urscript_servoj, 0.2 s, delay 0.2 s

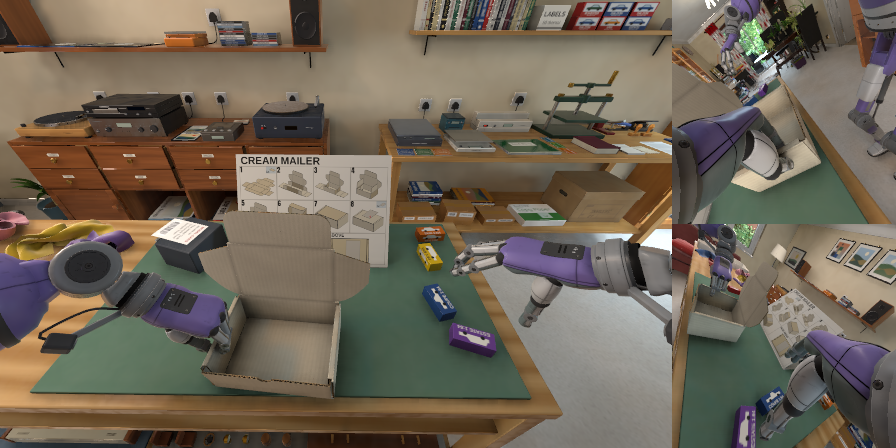R joints 84 92 -69 126 105 -33 -25, 420 -247 1005, 16 18 -97, 65 72 25, 96, tips 15 -12 123, 21 106 124, 4 106 125, -12 107 122. L joints 88 74 -83 113 117 -53 -69, 380 206 905, 1 -10 -99, 0 99 -10, 0, tips 16 -39 123, 16 -57 124, 6 -45 63, -10 -43 55. Torso joints 447. Base. Head 0 38. Camera 166 0 1345, 79 0 -62, 0 -100 0
servoj([1.4666, 1.6032, -1.2129, 2.1959, 1.8254, -0.5705, -0.4333]) # right
rq_move(0) # right
set_thumb([0.015, -0.012, 0.123]) # right
set_index([0.021, 0.106, 0.124]) # right
set_middle([0.004, 0.106, 0.125]) # right
set_ring([-0.012, 0.107, 0.122]) # right
servoj([1.5278, 1.2963, -1.4460, 1.9646, 2.0422, -0.9226, -1.2100]) # left
rq_move(255) # left
set_thumb([0.016, -0.039, 0.123]) # left
set_index([0.016, -0.057, 0.124]) # left
set_middle([0.006, -0.045, 0.063]) # left
set_ring([-0.010, -0.043, 0.055]) # left
set_torso([0.447])
set_base([0.000, 0.000, 0.0000])
set_head([0.0012, 0.6633])

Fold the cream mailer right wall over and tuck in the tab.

servoj([1.5776, 1.6476, -1.1369, 2.2366, 1.8810, -0.6571, -0.3937]) # right
set_thumb([0.015, -0.013, 0.123]) # right
set_ring([-0.013, 0.107, 0.122]) # right
servoj([1.6019, 1.3504, -1.3568, 2.0436, 2.0547, -0.9869, -1.1353]) # left
set_thumb([0.022, -0.072, 0.106]) # left
set_index([0.025, -0.017, 0.096]) # left
set_ring([-0.010, -0.042, 0.056]) # left
set_torso([0.412])
set_base([0.000, 0.000, -0.0002])
set_head([-0.0009, 0.6635])
